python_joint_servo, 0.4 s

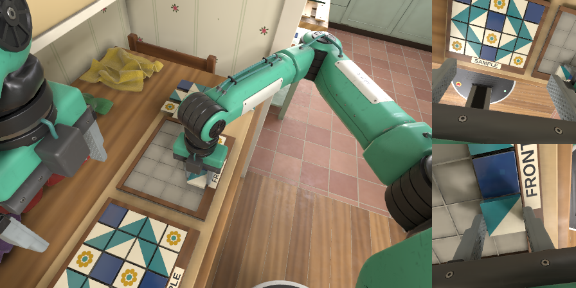R joints 88 65 -88 123 89 -91 153, 472 -301 898, -1 0 -100, -100 8 1, 45. L joints 103 1 -68 71 95 -115 74, 577 -82 1154, 0 0 -100, 0 -100 0, 110. Torso joints 552. Base. Camera 399 15 1435, 8 -62 -78, -96 -25 9
right.servo_j([1.534, 1.131, -1.538, 2.151, 1.560, -1.583, 2.674])
right.gripper.move(0.045)
left.servo_j([1.792, 0.010, -1.185, 1.233, 1.662, -2.005, 1.287])
left.gripper.move(0.110)
torso.move(0.552)
base.move(0.000, 0.000, 0.000)

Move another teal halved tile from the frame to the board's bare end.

right.servo_j([1.530, 1.273, -1.510, 2.109, 1.574, -1.601, 2.489])
right.gripper.move(0.040)
